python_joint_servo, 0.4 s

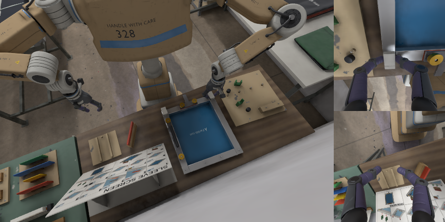R joints 93 54 -98 138 -85 -4 92, 263 -306 162, 0 0 -100, 15 99 0, 37, tips 0 -27 146, 0 26 146. L joints 80 46 -116 124 -65 -24 -99, 254 289 44, 0 0 -100, 13 -99 0, 23, tips 0 20 146, 0 -19 146. Torso joints 630. Base. Camera 653 23 836, -42 1 -91, 19 98 -7
right.servo_j([1.616, 0.944, -1.711, 2.409, -1.481, -0.069, 1.614])
right.gripper.move(0.037)
right.move_thumb(0.000, -0.027, 0.146)
right.move_index(0.000, 0.026, 0.146)
left.servo_j([1.396, 0.804, -2.022, 2.156, -1.135, -0.415, -1.723])
left.gripper.move(0.023)
left.move_thumb(0.000, 0.020, 0.146)
left.move_index(0.000, -0.019, 0.146)
torso.move(0.630)
base.move(0.000, 0.000, 0.000)

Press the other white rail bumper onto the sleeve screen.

right.move_index(0.000, 0.027, 0.147)
left.servo_j([1.445, 0.817, -2.006, 2.211, -1.182, -0.381, -1.673])
left.gripper.move(0.037)
left.move_thumb(0.000, 0.027, 0.145)
left.move_index(0.000, -0.027, 0.146)
